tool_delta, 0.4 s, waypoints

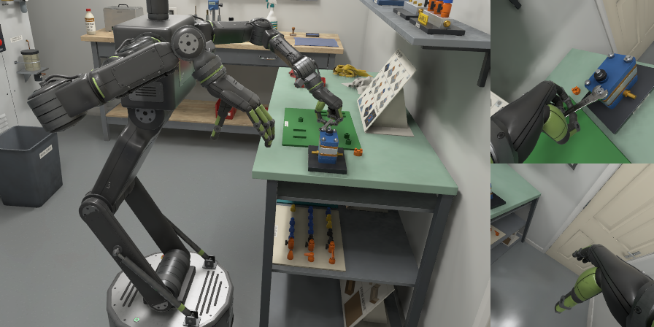R 0 352 844, 1 100 -1, 99 -1 -13, 96, tips 15 -12 123, 21 106 124, 4 106 125, -13 107 122, -28 104 102. L 312 541 1410, 6 100 -3, -89 6 45, 2, tips 18 -34 106, 18 -57 108, 7 -43 65, -9 -40 58, -20 -38 54. Base. Camera 1489, 1 44 90, 100 -2 0

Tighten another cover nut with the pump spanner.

R500500500500500500500 L503483502500502528498t501494497i501507496m500500500r500500499l500499500 B500500500
